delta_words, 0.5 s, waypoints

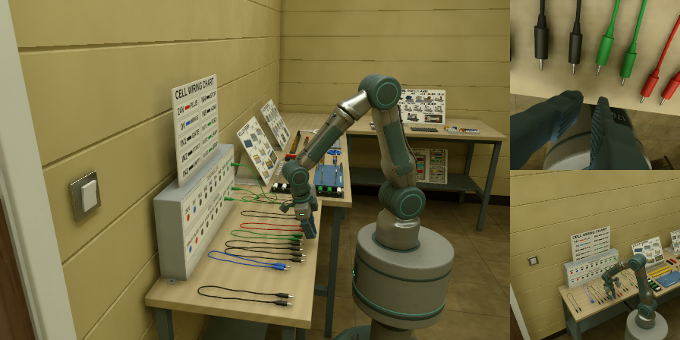R 203 674 1213, 28 95 12, 22 -19 96, 16. Base. Camera 716, 0 34 94, 100 0 0

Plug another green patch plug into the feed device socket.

R left 11 down 22 away 7 tipaway 0 B500500500
